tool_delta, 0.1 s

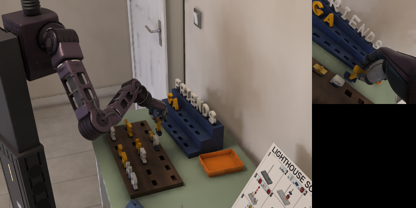R -27 892 1476, 5 100 1, 94 -5 34, 8, tips 13 27 104, 20 47 105, 7 48 106, -9 36 47, -18 35 43. Base. Camera 1063, -2 48 87, 100 4 0

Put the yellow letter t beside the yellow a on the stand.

R540529502500501499492t504523491i498490496m497487493r500501499l500499501 B500500500
